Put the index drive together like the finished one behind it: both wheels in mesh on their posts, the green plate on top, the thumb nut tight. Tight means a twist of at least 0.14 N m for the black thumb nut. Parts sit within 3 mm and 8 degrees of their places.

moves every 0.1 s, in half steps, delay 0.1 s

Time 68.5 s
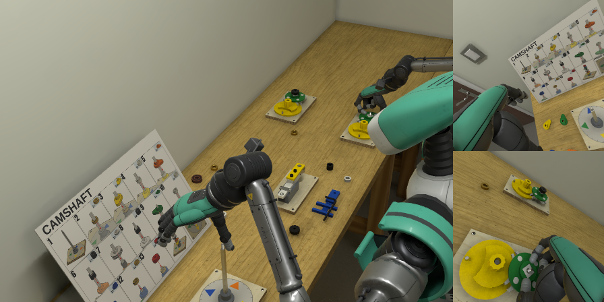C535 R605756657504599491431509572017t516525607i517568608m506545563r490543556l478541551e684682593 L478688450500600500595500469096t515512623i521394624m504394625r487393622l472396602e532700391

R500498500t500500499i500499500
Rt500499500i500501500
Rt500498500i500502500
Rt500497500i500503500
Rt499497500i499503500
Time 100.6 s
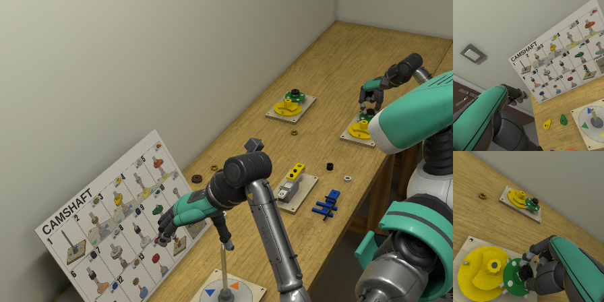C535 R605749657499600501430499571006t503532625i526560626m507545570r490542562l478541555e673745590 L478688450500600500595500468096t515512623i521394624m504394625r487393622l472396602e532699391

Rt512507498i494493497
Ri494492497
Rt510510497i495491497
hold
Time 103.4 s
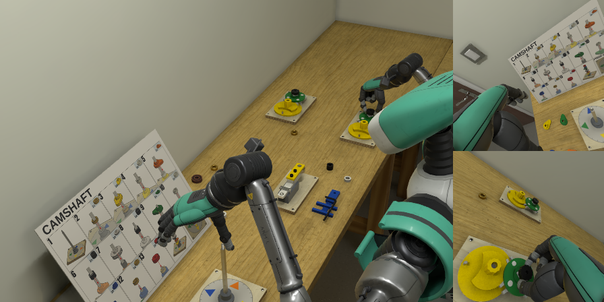C535 R605749657500600501430499571017t515525625i516568626m507545570r490542562l478541555e673745590 L478688450500600500595500468096t515512623i521394624m504394625r487393622l472396602e532699391

Rt486505500i514496500
Rt486508500i513493500
Rt493508499i507492499
Rt501509499i499491499
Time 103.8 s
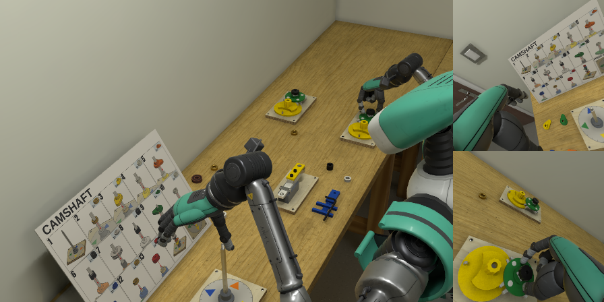C535 R605749657500600501430499571010t499529625i531564626m507545570r490542562l478541555e673745590 L478688450500600500595500468096t515512623i521394624m504394625r487393622l472396602e532699391

Rt507511499i494490498
Rt508510499i494490498
Rt509506500i495493498
Ri495494498
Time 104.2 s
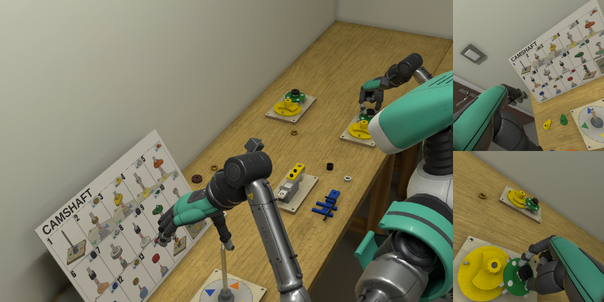C535 R605749657500600501430499571002t500534624i529558626m507545570r490542562l478541555e673745590 L478688450500600500595500468096t515512623i521394624m504394625r487393622l472396602e532699391

Rt511505499i495494497
Rt511506498i494494497
Rt512507498i494494497
Rt511508498i493493497
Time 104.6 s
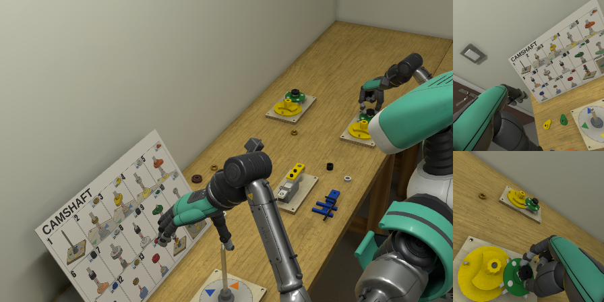C535 R605749657499600501430499571008t505530625i524562626m507545570r490542562l478541555e673745590 L478688450500600500595500468096t515512623i521394624m504394625r487393622l472396602e532699391

Rt511509498i494492497
Rt510510497
Ri498490497
Rt503498500i498502500
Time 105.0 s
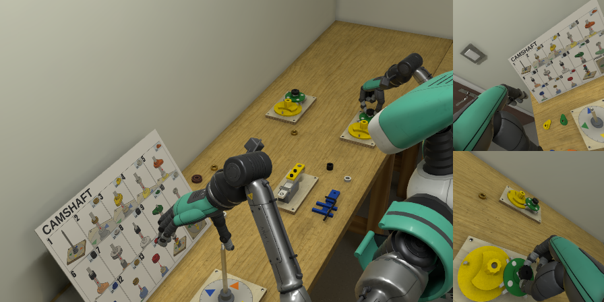C535 R605749657500600501430499571012t513528625i516564626m507545570r490542562l478541555e673745590 L478688451500600500595500468096t515512623i521394624m504394625r487393622l472396602e532699391

Rt501496500i499505500
Rt499496500i501504500
Rt494499500i507501500
Rt487503500i512497500
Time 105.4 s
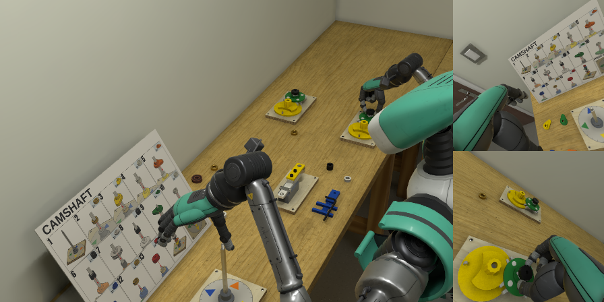C535 R605749657500600501430499571018t514524625i516569626m507545570r490542562l478541555e673745590 L478688450500600500595500468096t515512623i521394624m504394625r487393622l472396602e532699391

Rt485507500i514494500
Rt490508499i510493499
Rt498509499i502492499
Rt505510499i496490498
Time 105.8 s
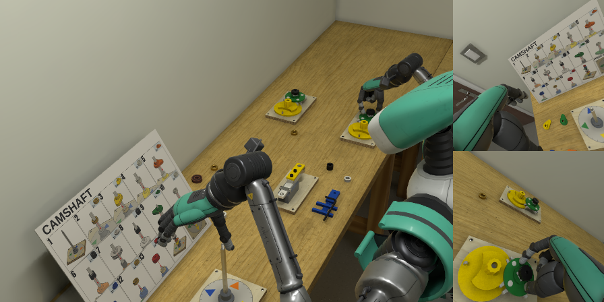C535 R605749657500600501430499571008t499531625i531562625m507545570r490542562l478541555e673745590 L478688450500600500595500468096t515512623i521394624m504394625r487393622l472396602e532699391

Rt509510499i494489498
Rt509507500i495493498
Rt509506500
hold
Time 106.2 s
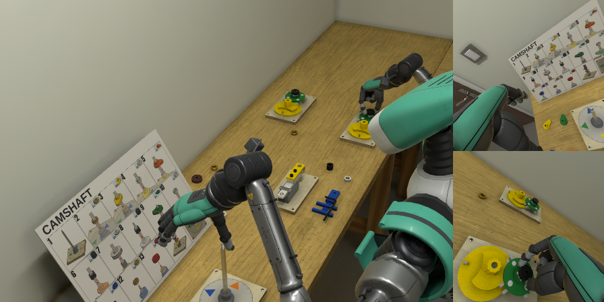C535 R605749657499600501430499571003t501534624i528559626m507545570r490542562l478541555e673745590 L478688450500600500595500468096t515512623i521394624m504394625r487393622l472396602e532699391

Rt509506499i495494497
Rt510506499
Ri494494497
Rt510507498
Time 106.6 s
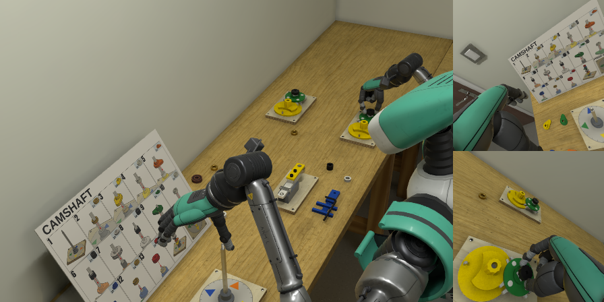C535 R605749657500600501430499571007t503531625i525561625m507545570r490542562l478541555e673745590 L478688450500600500595500468096t515512623i521394624m504394625r487393622l472396602e532699391

Rt510508498i496493497
hold
Rt502499500i499501500
Rt500497500i501504500
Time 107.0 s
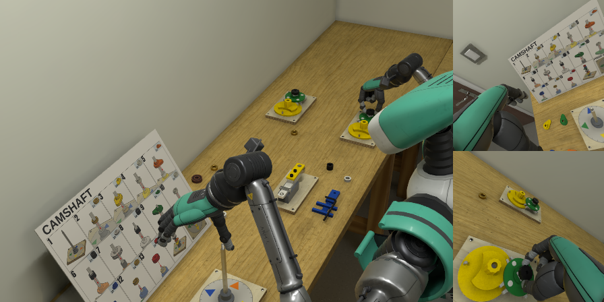C535 R605749657500600501430499571010t508529625i522564625m507545570r490542562l478541555e673745590 L478688451500600500595500468096t515512623i521394624m504394625r487393622l472396602e532699391

Rt498496500
Rt497499500i504501500
Rt494502500i506498500
Rt492505500i508496500
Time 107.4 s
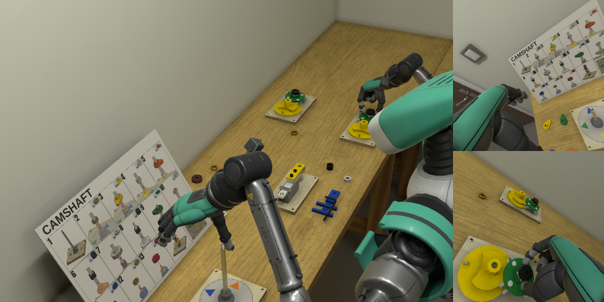C535 R605749657500600501430499571015t506526625i524567625m507545570r490542562l478541555e673745590 L478688450500600500595500468096t515512623i521394624m504394625r487393622l472396602e532699391

Rt493506500i507495500
Rt498507500i502494500
Rt504509500i497492499
Rt508510499i493490498
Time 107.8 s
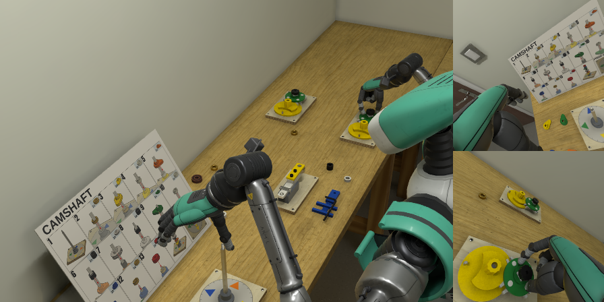C535 R605749657500600501430499571005t499533625i531560626m507545570r490542562l478541555e673745590 L478688450500600500595500468096t515512623i521394624m504394625r487393622l472396602e532699391

Rt509507500
R500500500
Rt508506500
Rt508506499
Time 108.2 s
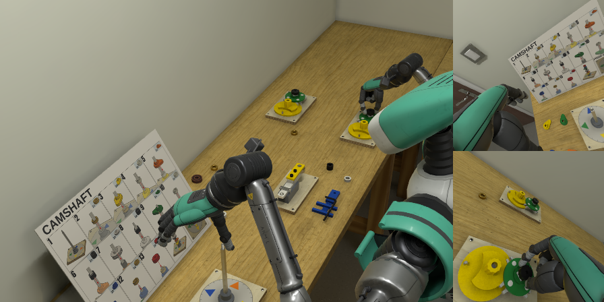C535 R605749657499600501430499571003t501533625i528559626m507545570r490542562l478541555e673745590 L478688450500600500595500468096t515512623i521394624m504394625r487393622l472396602e532699391

hold
Ri496493497
Rt508507499
hold
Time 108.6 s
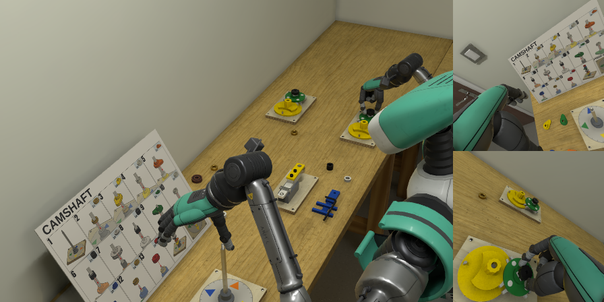C535 R605749657499600501430499571005t502532625i527559626m507545570r490542562l478541555e673745590 L478688450500600500595500469096t515512623i521394624m504394625r487393622l472396602e532699391

hold
Rt505509498
Rt502505499i499495498
Rt498500500i502501500
Rt497497500i503503500
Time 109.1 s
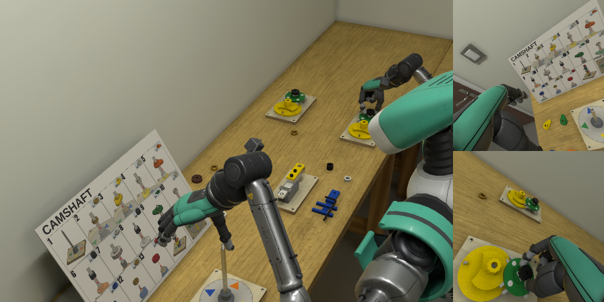C535 R605749657499600501430499571006t502532624i528560625m507545570r490542562l478541555e673746590 L478688450500600500595500469096t515512623i521394624m504394625r487393622l472396602e532699391

Rt500496500i500505500
Rt506494500i495506500
Rt511494500i489506500
Rt513495500i488504500
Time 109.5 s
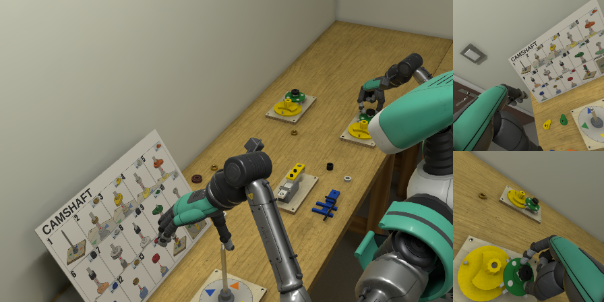C535 R605749657500600501430499571015t506526624i523567626m507545570r490542562l478541555e673745590 L478688450500600500595500468096t515512623i521394624m504394625r487393622l472396602e532699391

Rt499501500i501500500
Rt502500500i498501500m500499503r500499502l500500501
Rt503500500i497501500m499499504r500498504l501498503
Rt506504500i494502500m499499504r500498504l501498504
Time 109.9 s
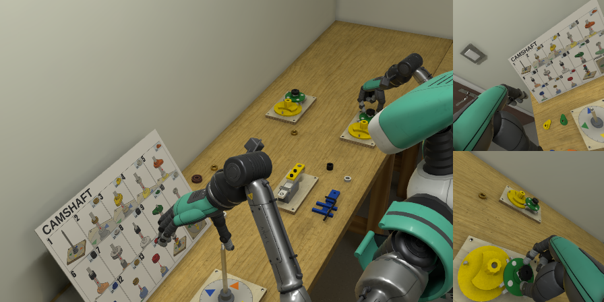C535 R605749657500600501430499571016t512525625i518569626m507544572r490541564l478540556e673745590 L478688450500600500595500468096t515512623i521394624m504394625r487393622l472396602e532699391

Rt503507500i497496500
Rt501506500i499495500m500500501
Rt501500500i500494500
Rt501503499i500498499
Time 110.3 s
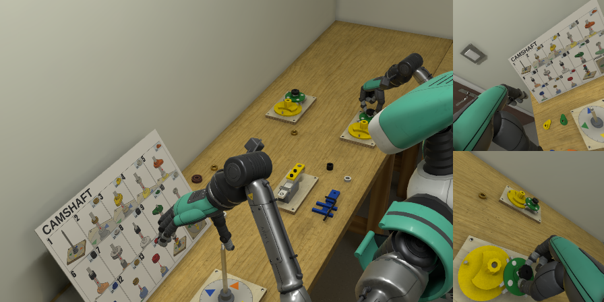C535 R605749657500600501430499571013t515527625i515566626m506543574r490540566l479539559e673745590 L478688450500600500595500468096t515512623i521394624m504394625r487393622l472396602e532699391

Rt501508498i501494498m500500499r500500499
Rt501513497i501491497m500500497r500500497l500500498
Rl501500497
Rm500500497r500500497
Rt501511497m500500497r500500497l501501497
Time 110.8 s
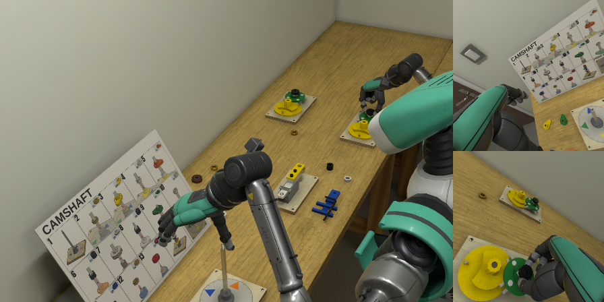C535 R605749657500600501430499571011t515528625i515565625m506544571r490540563l479539557e673745590 L478688450500600500595500468096t515512623i521394624m504394625r487393622l472396602e532699391

Rm500500497r500500497
hold
Rm500500497r500500497l500500498
hold
hold
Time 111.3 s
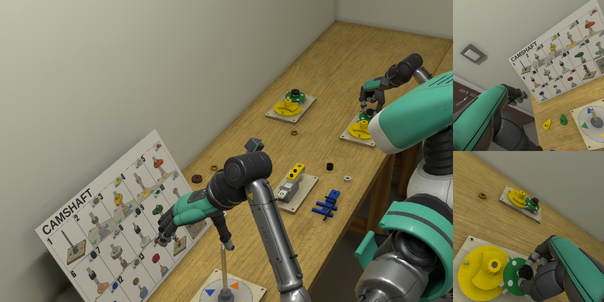C535 R605749657500600501430499571011t515528625i515565625m506544567r490540559l479540554e673746590 L478688450500600500595500468096t515512623i521394624m504394625r487393622l472396602e532699391

Rm500500497r500501498l500501498
hold
hold
Rm500501498r499501499l500501499
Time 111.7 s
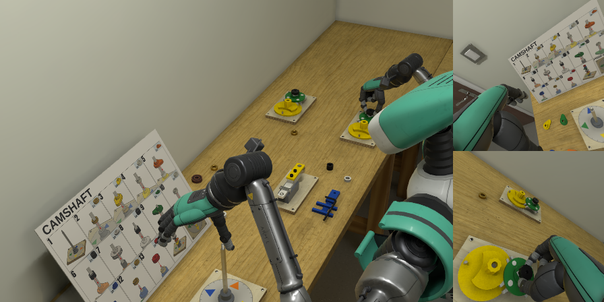C535 R605749657500600501430499571012t515528625i515565625m506544563r490541557l479541551e673746590 L478688450500600500595500468096t515512623i521394624m504394625r487393622l472396602e532699391

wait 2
Rt501507498i501493498m500500501r500500501l500500501
Rt500498500i500503500m500499503r500499502l500499502
Rt499495500i501505500r500499503
Rt494497500i505504500m500500503l501499502
Rt489501500i511499500m500500502r500500502
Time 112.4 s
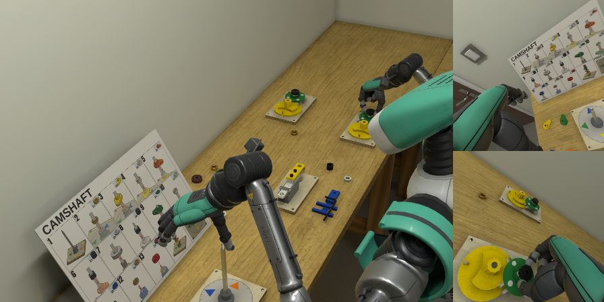C535 R605749657499600501430499571017t513524625i517569625m506544565r490540559l478540553e673745590 L478688450500600500595500469096t515512623i521394624m504394625r487393622l472396602e532699391

Rt485506500i514494500m500500502r500500502l501500502
Rt487508500i512493500m500500502
Rt495509500i505492500r500500502
Rt504510500i498491499l500500501
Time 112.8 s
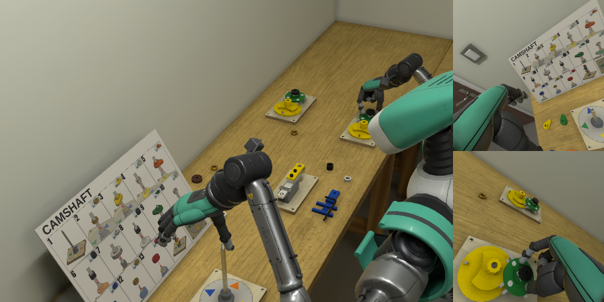C535 R605749657500600501430499571007t497531625i532562625m506544568r490540561l479540555e673745590 L478688450500600500595500469096t515512623i521394624m504394625r487393622l472396602e532699391

Rt509511499i494489497m500500501
Rt510507500i495493498
Rt509505500i495494498m500500501
Rt509504500i495495498
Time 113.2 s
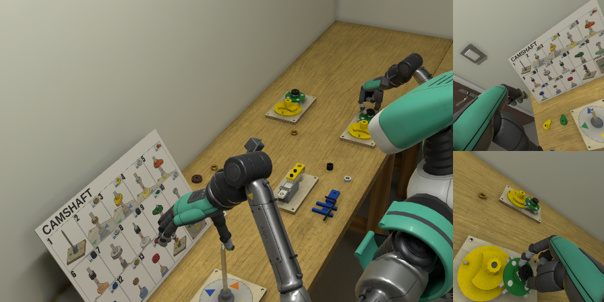C535 R605749657499600501430499571002t501535625i528559625m506544569r490540562l479540556e673745590 L478688451500600500595500468096t515512623i521394624m504394625r487393622l472396602e532699391

Rt510504499i494495498r500500501
Rt511505498i494495497
Rt512506498i494494497m500500501
Rt512507498i494493497
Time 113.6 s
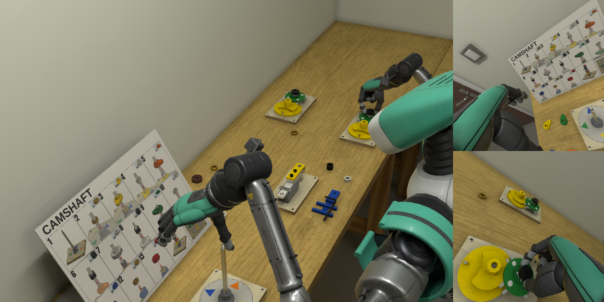C535 R605749657500600501430499571008t506530625i523563625m506544569r490540563l479540556e673745590 L478688451500600500595500468096t515512623i521394624m504394625r487393622l472396602e532699391

Rt510508498i494493498l500500501
Rt509509498
Rt504499500i497501500
Rt503497500i499504500
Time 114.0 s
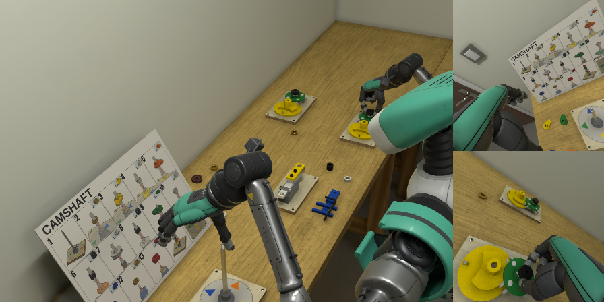C535 R605749657500600501430499571011t513528625i516565625m506544570r490540563l479540557e673745590 L478688451500600500595500468096t515512623i521394624m504394625r487393622l472396602e532699391

Rt501495500i499505500
Rt498497500i502504500
Rt491500500i508500500
Rt486505500i514495500
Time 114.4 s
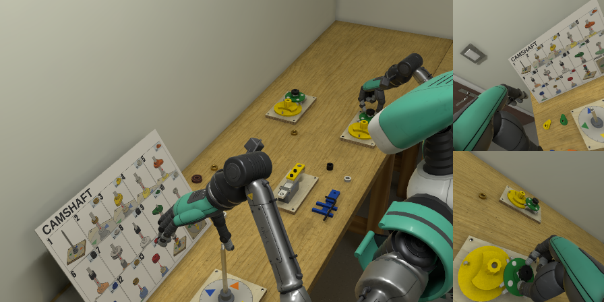C535 R605749657500600501430499571018t511524625i518570625m506544570r490540563l479540557e673745590 L478688450500600500595500468096t515512623i521394624m504394625r487393622l472396602e532699391

Rt486508500i514492500
Rt492508499i508492499
Rt501509500i500492499
Rt507510500i495490498
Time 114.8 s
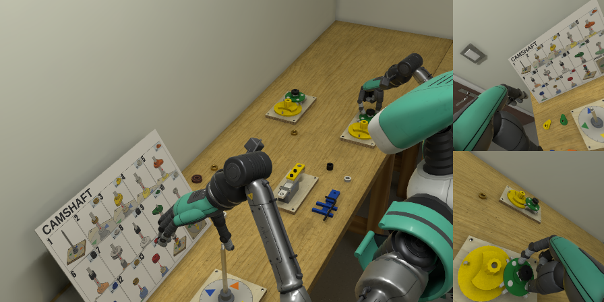C535 R605749657500600501430499571004t498533625i531560625m506544570r490540563l479540557e673745590 L478688450500600500595500468096t515512623i521394624m504394625r487393622l472396602e532699391

Rt509510499i494490498
Rt509506499i496494498
Ri495495498
Rt510505499i495495497
